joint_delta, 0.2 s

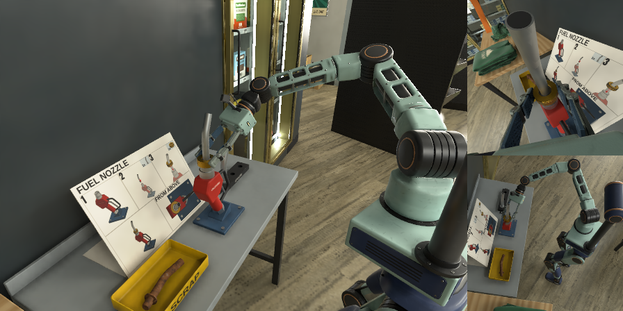R joints 43 67 75 99 -13 42 104, 525 264 281, -5 81 -58, 100 6 1, 54. Torso joints 378. Camera -152 719 720, 68 -56 -47, -63 -77 0

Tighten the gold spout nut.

R545393477670548234616486
